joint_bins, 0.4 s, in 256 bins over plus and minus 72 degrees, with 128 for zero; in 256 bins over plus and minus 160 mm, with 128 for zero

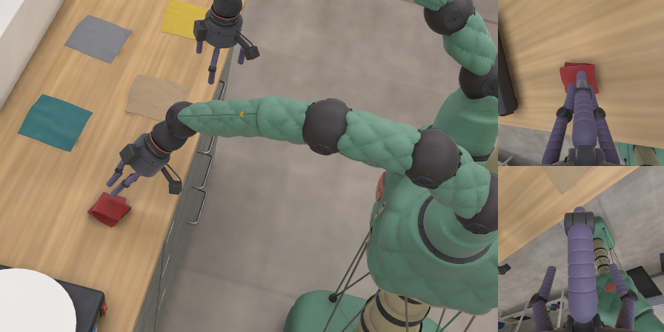R joints -9 45 -4 80 -22 64 20, 628 -124 213, 0 0 -100, 0 -100 0, 102. L joints -5 50 33 49 -71 38 66, 771 170 59, 50 27 -82, 25 -95 -16, 17. Torso joints 321. Camera 460 1204 1494, 2 -64 -77, -97 -21 15

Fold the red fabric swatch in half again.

128 128 128 128 128 128 128 255 135 131 112 131 175 131 99 42 128
